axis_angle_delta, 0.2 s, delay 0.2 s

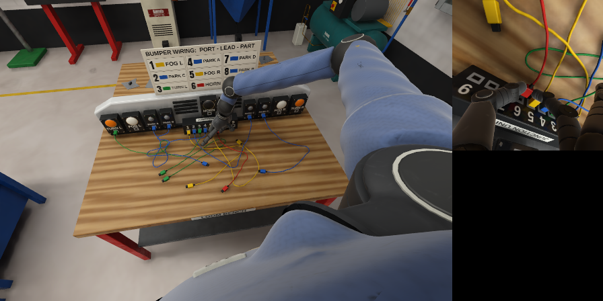R 811 -402 904, 30 1 -95, -16 99 -4, 63, tips 0 -13 175, 15 126 155, -15 19 178. Base. Head -30 53. Camera 122 -46 1752, 52 -30 -80, -51 -86 0

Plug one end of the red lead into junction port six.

position: 0.3 -0.1 0.0; rotation: -0.01 -1.00 -0.06 0.1; gripper: 4.9; thumb: 0.0 0.8 -0.3; middle: 0.0 -1.2 -0.4
base: 0.0 0.0 0.0
